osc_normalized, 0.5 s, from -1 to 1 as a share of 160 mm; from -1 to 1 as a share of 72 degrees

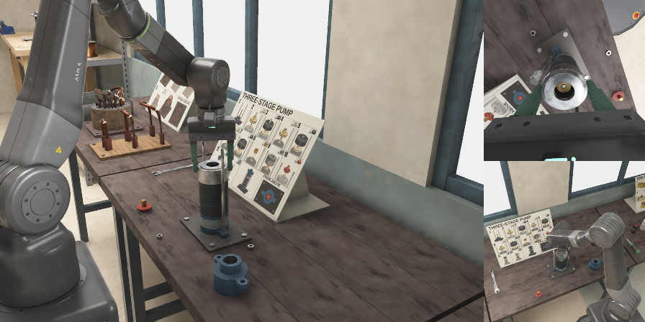R 493 155 184, 0 -1 -100, -92 40 0, 73. Base. Camera 32 -768 606, 47 80 -37, 86 -51 0

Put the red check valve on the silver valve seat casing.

[-0.002, 0.006, -0.004, 0.000, 0.000, 0.000, -0.56, 0.000, 0.000, 0.000]
